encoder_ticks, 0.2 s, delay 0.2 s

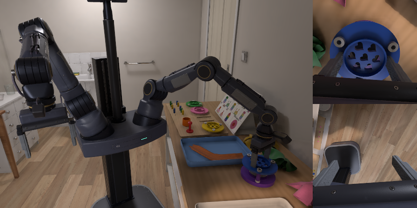R joints 3 9 -8 95 -19 73 -5, 410 -344 1099, 0 0 -100, 0 -100 0, 110. L joints 10 58 -32 61 11 56 -29, 568 444 848, 0 0 -100, 4 -100 0, 85. Torso joints 547. Base. Camera 1014 -330 1410, -82 46 -34, 50 87 -3
2079,2145,1961,3133,1827,2883,1990,110,2164,2714,1687,2739,2170,2684,1717,85,547,0,0,2048

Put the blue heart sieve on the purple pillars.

2079,2145,1961,3133,1828,2883,1990,110,2165,2714,1688,2740,2170,2683,1717,101,548,0,0,2048
